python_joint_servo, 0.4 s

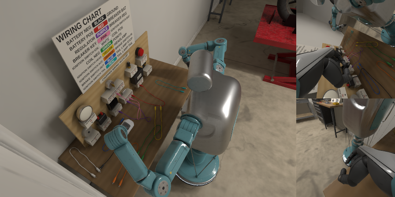R joints 129 87 -130 114 -69 108 104, 250 -451 900, -39 -47 -79, -48 84 -26, 10, tips 18 29 107, 17 65 107, 6 43 74. L joints 11 86 48 106 128 -100 -64, 364 408 1155, 42 2 -91, -3 100 1, 1, tips 18 -35 106, 19 -58 108, 6 -44 65. Torso joints 233. Base. Camera 15 678 1927, 35 -52 -78, -87 -49 -6
right.servo_j([2.249, 1.512, -2.270, 1.984, -1.212, 1.882, 1.820])
right.gripper.move(0.010)
right.move_thumb(0.018, 0.029, 0.107)
right.move_index(0.017, 0.065, 0.107)
right.move_middle(0.006, 0.043, 0.074)
left.servo_j([0.183, 1.507, 0.845, 1.845, 2.235, -1.743, -1.119])
left.gripper.move(0.001)
left.move_thumb(0.018, -0.035, 0.106)
left.move_index(0.019, -0.058, 0.108)
left.move_middle(0.006, -0.044, 0.065)
torso.move(0.233)
base.move(0.000, 0.000, 0.000)

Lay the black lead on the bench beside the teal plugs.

right.move_middle(0.006, 0.044, 0.074)
left.servo_j([0.199, 1.740, 0.842, 1.719, 2.394, -1.692, -1.098])
left.gripper.move(0.000)
left.move_thumb(0.018, -0.038, 0.105)
left.move_index(0.019, -0.054, 0.106)
